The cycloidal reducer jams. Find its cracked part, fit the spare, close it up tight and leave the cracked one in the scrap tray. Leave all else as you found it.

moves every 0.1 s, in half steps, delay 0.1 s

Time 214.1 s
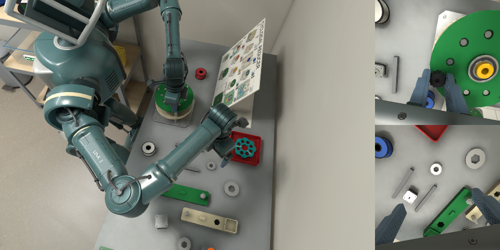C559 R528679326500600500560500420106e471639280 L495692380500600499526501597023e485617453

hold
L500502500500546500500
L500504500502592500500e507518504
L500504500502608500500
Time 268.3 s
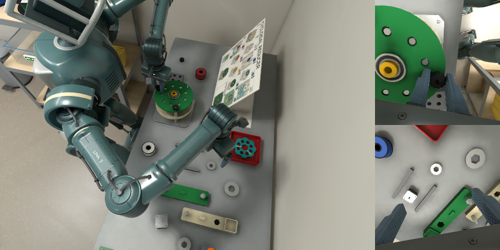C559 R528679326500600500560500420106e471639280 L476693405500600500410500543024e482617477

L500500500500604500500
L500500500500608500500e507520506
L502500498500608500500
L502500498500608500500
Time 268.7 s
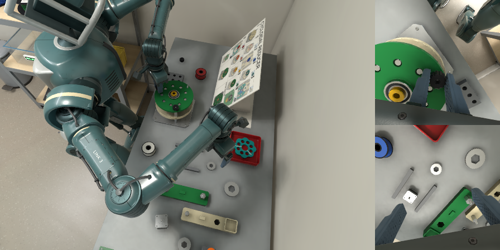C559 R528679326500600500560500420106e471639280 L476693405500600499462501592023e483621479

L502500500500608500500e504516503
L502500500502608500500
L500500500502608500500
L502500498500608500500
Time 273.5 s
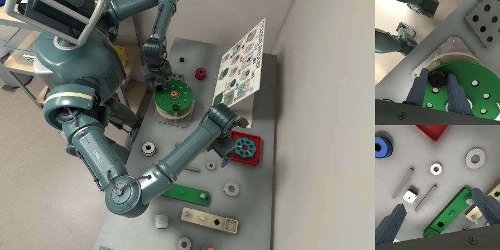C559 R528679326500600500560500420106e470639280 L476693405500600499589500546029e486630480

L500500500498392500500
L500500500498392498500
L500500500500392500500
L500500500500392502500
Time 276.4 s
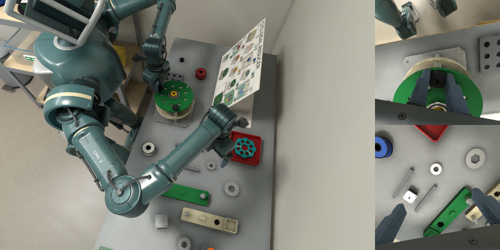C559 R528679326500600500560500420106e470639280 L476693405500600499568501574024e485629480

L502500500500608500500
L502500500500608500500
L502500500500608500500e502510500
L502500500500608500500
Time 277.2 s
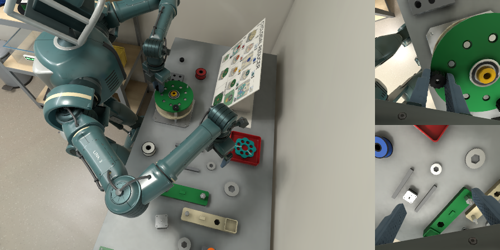C559 R528679326500600500560500420106e471639280 L476693405500600499568499426024e487635480

L502500500500608498500
L502500500500608498500e501508496
L502500500500608500500
L502500500502608500500
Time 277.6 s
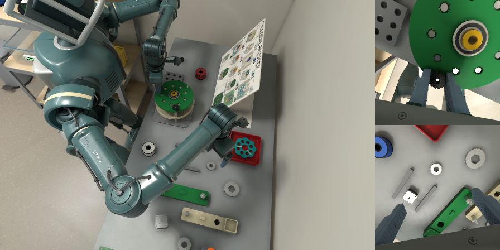C559 R528680326500600500560500420106e471639280 L476693405500600499492499400024e487638480

L502500500502608498500e503510496
L502500498500608500500
L502500498500608500500e501504496
L502500498500608500500
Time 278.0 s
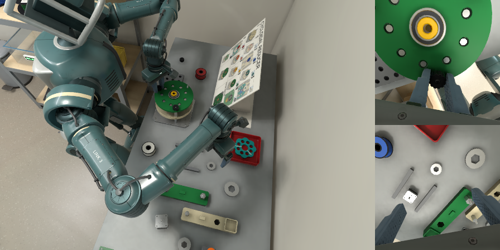C559 R528679326500600500560500420106e471639280 L476693405500600499421499439024e487641480

L502500498500584500510
L502500498500540500506
L500502500500510500500
hold
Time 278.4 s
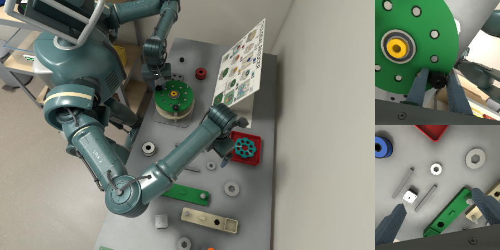C559 R528679326500600500560500420106e471639280 L477693405500600499400500493030e488642480

hold
hold
L500500500500454500500
L500500500500408500500
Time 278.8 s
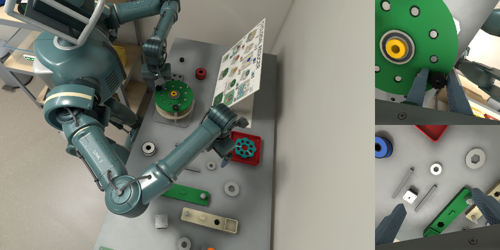C559 R528679326500600500560500420106e471639280 L476693405500600499401500489030e488642480

L500498500500392500500e498484498
L500498500500392500500
L500500500500392500500
L500500500498392500500
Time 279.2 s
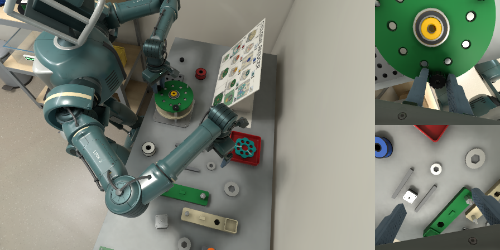C559 R528679326500600500560500420106e470639280 L476693405500600499440499420030e487640480

L500500500500392498500e498484498
L500500500500394500500
L500500500500394500500
L500500500500392500500
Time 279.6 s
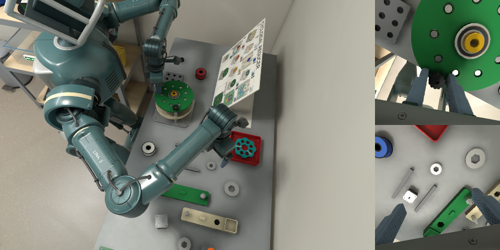C559 R528680326500600500560500420106e471639280 L476693405500600499518499402030e487637480

L500500500500392500500e498484500
L500500500500392500500
L500500500500392500500
L500500500498392500500
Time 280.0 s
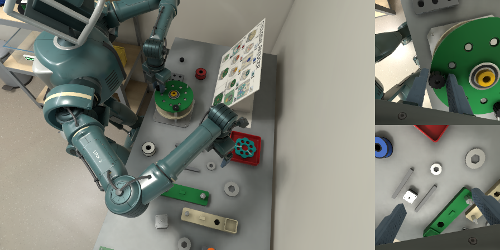C559 R528679326500600500560500420106e471639280 L476693405500600499585500447030e487634480

L500500500498392500500e495480497
L500500500500392500500
L500498500500392500500
L500500500500392500500
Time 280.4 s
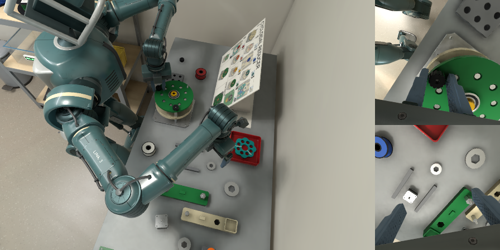C559 R528680326500600500560500420106e470639280 L476693405500600499596500527030e486631480

L500500500500392500500
L500500500500392500500e496480497
L500500500498392500500
L500500500498392500500
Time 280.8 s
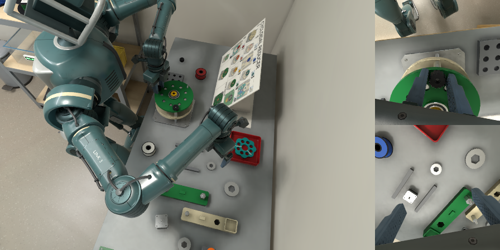C559 R528679326500600500560500420106e471639280 L476693405500600500545500589030e485628479

L500500500500392500500e495480497
L500500500500392500500
L500498500498392500500
L500500500498392500500e493476496
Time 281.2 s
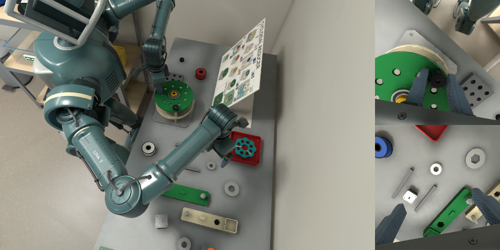C559 R528680326500600500560500420106e470639280 L476693405501600499465501594030e484623479

L500500500500392500500
L500500500500400500500
L500500500500438500500
L500500500498478500500
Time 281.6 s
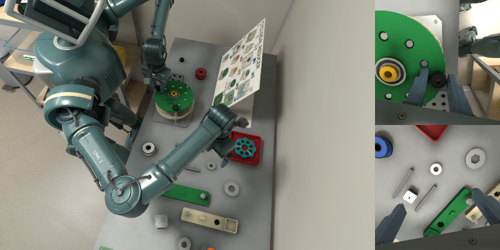C559 R528679326500600500560500420106e471639280 L476693405500600500410501544030e483619478

hold
hold
L500500500500502500484
hold
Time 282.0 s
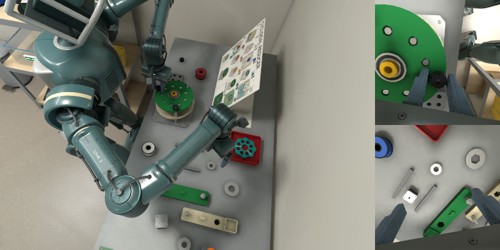C559 R528679326500600500560500420106e471639280 L476693405501600499408501540030e482618478

hold
hold
L500500498500506500500
L500500498500546500500
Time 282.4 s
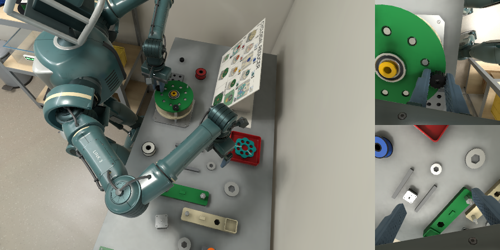C559 R528679326500600500560500420106e470639280 L476693405500600499409501541023e482618478

L500500498500588500500
L500500498502604500500e506516501
L500500498502608500500
L500500498500610500500
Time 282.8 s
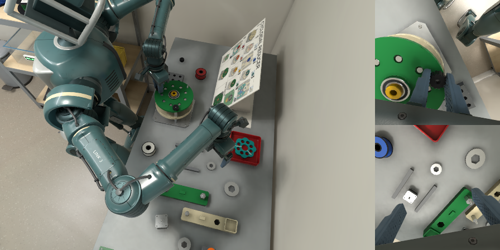C559 R528680326500600500560500420106e471639280 L476693405500600499452501587023e483622479

L500500498500610500500
L500500500502608500500e506516501
L500500500502608500500
L500500500502608500500
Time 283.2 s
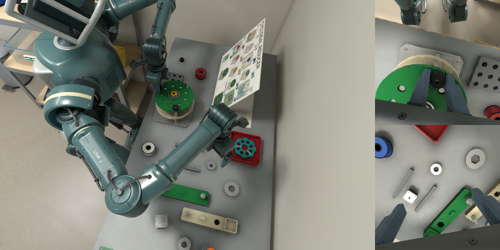C559 R528679326500600500560500420106e471639280 L476693405500600499532501595023e485626480

L500500500502608500500e504514499
L500500500502608498500
L500500500502608498500
L502500500500608500500
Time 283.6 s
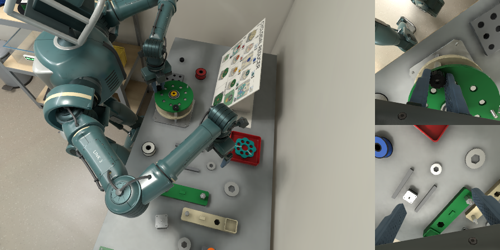C559 R528680326500600500560500420106e471639280 L476693405500600499591501540023e486630480

L502500500500608500500e502512500
L502500500500608498500
L502500500500608498500
L502500500500608498500
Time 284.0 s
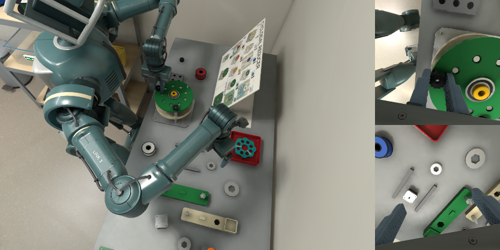C559 R528679326500600500560500420106e470639280 L476693405500600499592500460023e486634480

L502500500500608498500e501506496
L502500500500610498500
L502500500500608498500
L502500500500608498500
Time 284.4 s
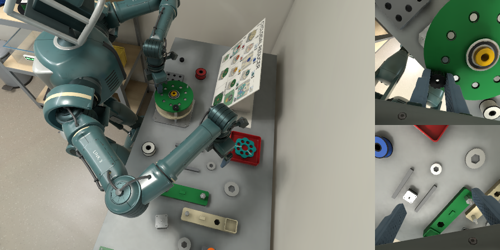C559 R528679326500600500560500420106e470639280 L476693405500600499532499405023e487636480

L502500500500608500500
L502500500500610500500e500506498
L502500498500610498500
L502500498500610498500
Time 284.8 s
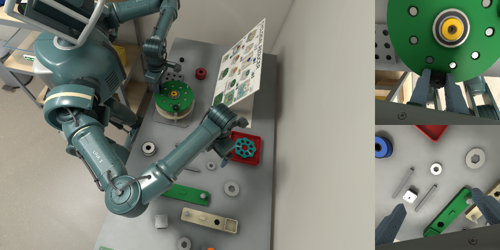C559 R528679326500600500560500420106e470639280 L476693405500600499453499412023e487639480

L500500500502612500500
L498500502502610500500e502506502
L500500502500604500500
L500500502500568500500
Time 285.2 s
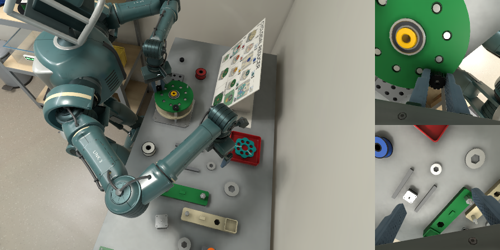C559 R528679326500600500560500420106e471639280 L476693405500600499404500473024e488641480

hold
hold
hold
L502500500500502500513
hold
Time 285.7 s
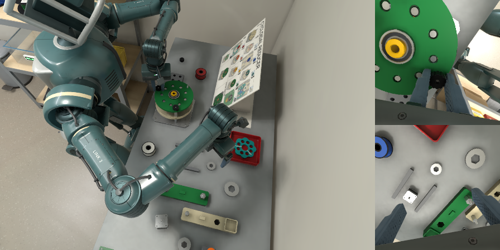C559 R528679326500600500560500420106e470638280 L476693405500600499400500493023e487642480

hold
hold
hold
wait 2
L498478500500496500508
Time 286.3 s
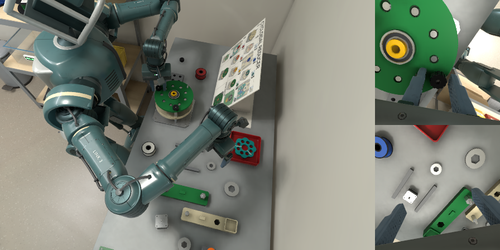C559 R528679326500600500560500420106e470638280 L476693405500600499400500494036e487642480

L500458502500492500500
L506466520500480500500
L514484540500468500500
L518496551500464500500
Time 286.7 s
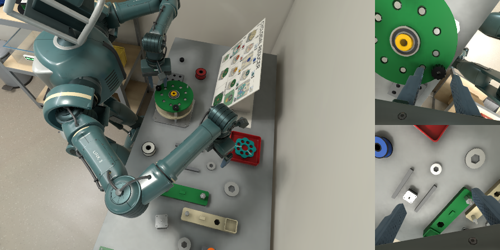C559 R528679326500600500560500420106e470638280 L477687407500600499401500486044e487639482

L518500555500464500500
L518500555500464500500
L518500555502464500500e469496553
L518504555502464500500e467498551
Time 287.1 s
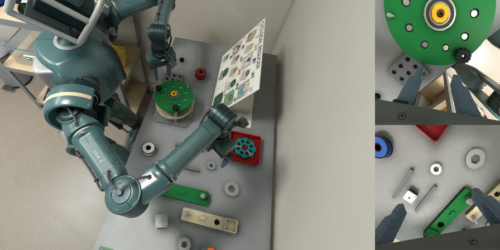C559 R528679326500600500560500420106e470638280 L481687418501600499409500459044e481639494

L518506553500464500500e466504548
L518508553500464500500
L518510553500464500500
L518512553500464500500
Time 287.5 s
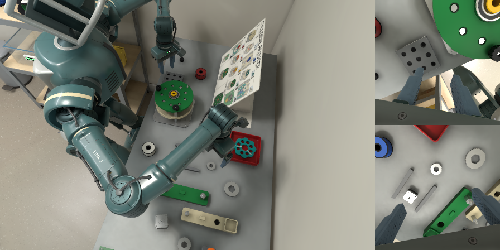C559 R528679326500600500560500420106e471639280 L485688430500600499424500435044e473640505

L518514553500464500500
L518516553502464500500
L518516553502466500500
L518516553500464500500
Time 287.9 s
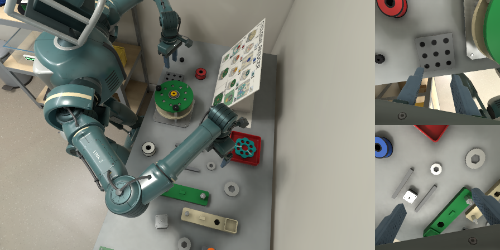C559 R528679326500600500560500420106e471639280 L489691442500600499445499417044e465643514

L516516552500464500500
L516516552500464500500
L518514551500464500500e465500523
L518514553500464500500
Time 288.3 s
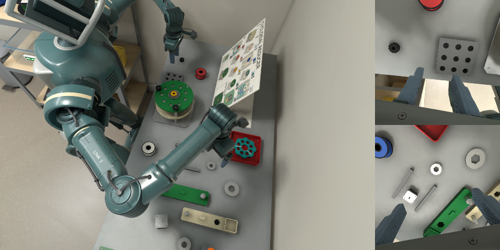C559 R528679326500600500560500420106e470639280 L493695454500600499470499405044e456645520

L518514553500464500500
L518516553502464500500
L518516553502464500500
L518516551500464500500
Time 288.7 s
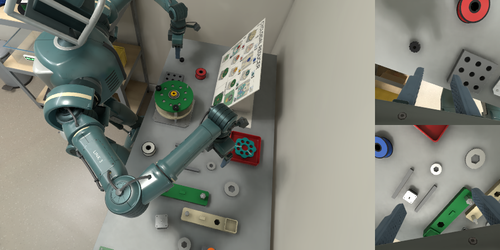C559 R528679326500600500560500420106e471639280 L497698466500600499498499400044e449646524

L517518548500464500500
L512526539500464500500
L509534528500464500500
L505546515500464500500
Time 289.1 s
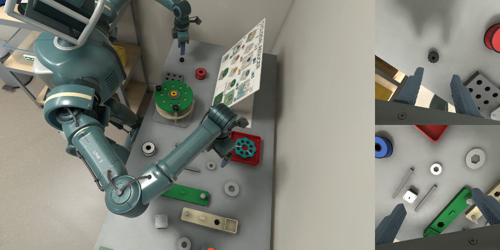C559 R528679326500600500560500420106e471639280 L501702476500600499526499403044e445648527

L501550504502468500500
L500532500502480498500
hold
hold
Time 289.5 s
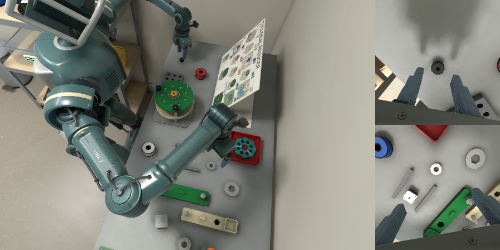C559 R528680326500600500560500420106e471639280 L502712478500600499547499412044e444651527

hold
L502524500500500500492
L502548500
L500546498e504506499
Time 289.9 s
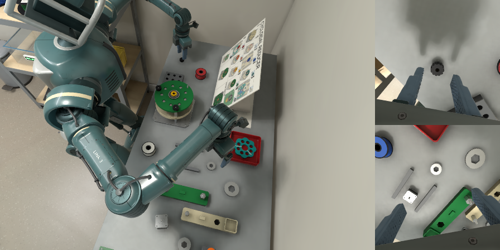C559 R528679326500600500560500420106e471639280 L502713478501600499547499412043e444651527

L500532500
L500516500
hold
hold
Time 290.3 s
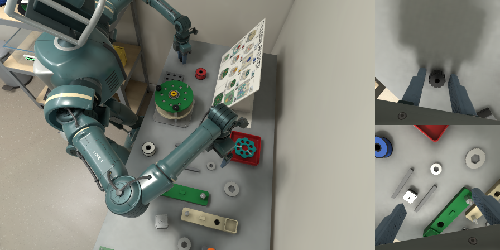C559 R528679326500600500560500420106e471639280 L502721478500600499547499412036e445653526

hold
L500500500500500500482
hold
hold
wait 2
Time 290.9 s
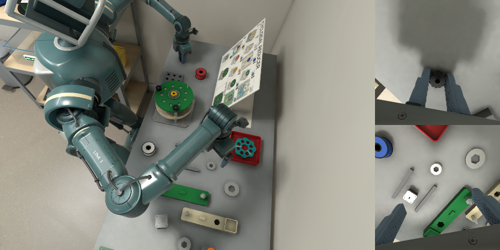C559 R528679326500600500560500420106e471639280 L502721478501600499547499412024e445653526

hold
L500500500500500500493
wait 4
L500478500500494500500
L500458500500484500500
L500450500500474500500
L500454500500468502500
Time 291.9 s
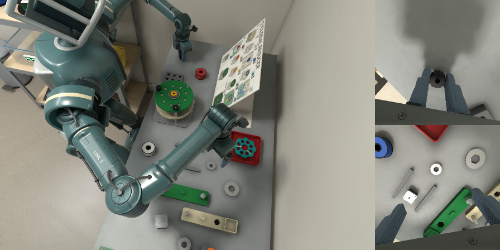C559 R528679326500600500560500420106e471639280 L502717478501600499552499415024e444651527

L500456498500466502500
L499458494500464500500
L500462488500464500500
L502468482500464500500
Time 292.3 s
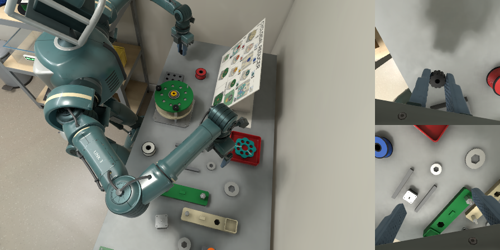C559 R528679326500600500560500420106e471639280 L502706477500600499573499431024e444649527

L503472474500464500500
L502476468500464500500
L504482462500466500500
L504486458500466500500
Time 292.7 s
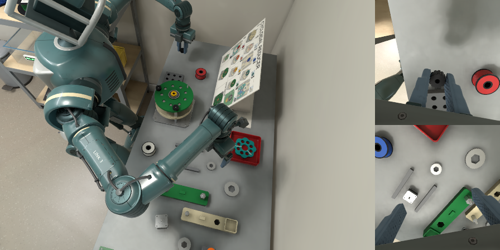C559 R528679326500600500560500420106e471639280 L502700472501600499589499454024e448647525

L505486456500464500500e532488482
L505486456500464500500e535488478
L505488456500464500500e535490477
L503488456500464502500
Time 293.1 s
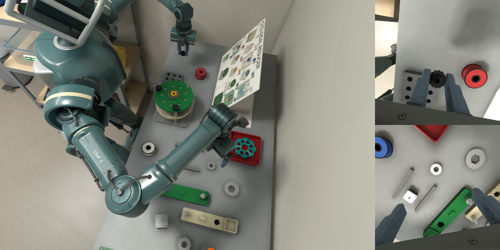C559 R528679326500600500560500420106e471638280 L503697462501600499598499480024e455645521

L503486456500464500500
L505486456500464500500
L505486456500464500500
L505486456500464500500
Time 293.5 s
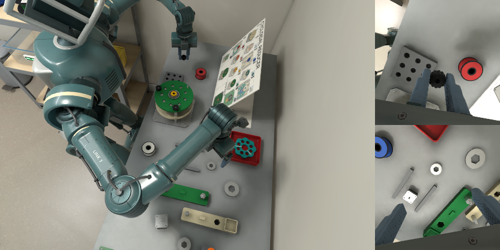C559 R528679326500600500560500420106e470638280 L504694452500600499600500507024e463644516

L505486456498464500500
L503486456498464500500
L503486456500464500500e529484467
L505486456500464500500e527482469
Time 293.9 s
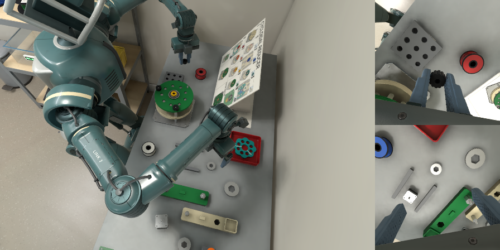C559 R528679326500600500560500420106e470638280 L504691442500600499594500535024e469642510

L505486456500464500500
L503488456500464500500
L505490456500464500500
L505490454500464500500
